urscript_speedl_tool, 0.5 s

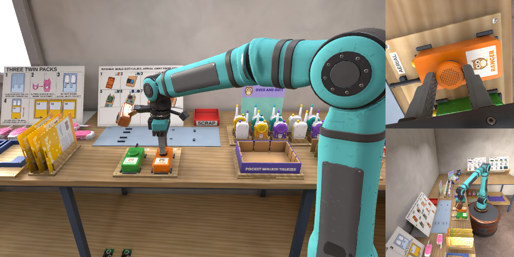R -114 457 793, 0 100 0, -4 0 -100, 36. Base. Camera 523, -1 43 90, 100 2 0

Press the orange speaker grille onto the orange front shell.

speedl(in_tool([-0.002, 0.002, 0.017, 0.01, 0.01, -0.02]), a=5)
rq_move(191)
set_base([0.000, 0.000, 0.000])
